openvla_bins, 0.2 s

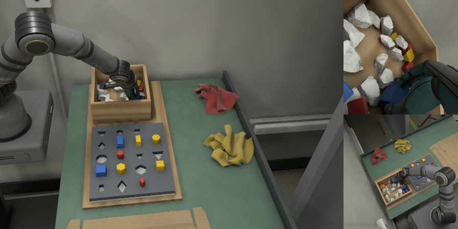R -145 -57 1294, 12 79 60, 13 -61 78, 32, tips 13 18 104, 18 62 105, 4 62 104. Base. Camera 897, 5 -74 -67

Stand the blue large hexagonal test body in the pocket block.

128 123 123 128 128 128 55 128 128 128 128 128 128 128 128 128 128 128 128
